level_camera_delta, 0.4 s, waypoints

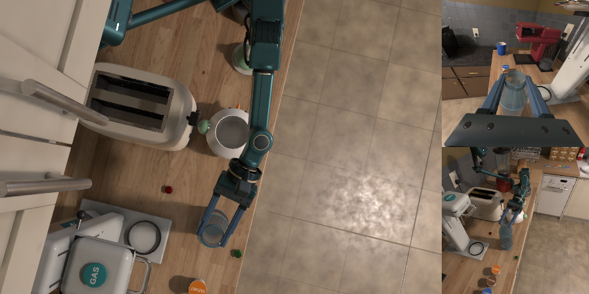R -15 808 -129, -40 32 -85, -90 0 43, 43. Camera 1019, 0 100 7, 100 0 0

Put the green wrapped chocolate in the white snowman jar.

R502484502496501500490
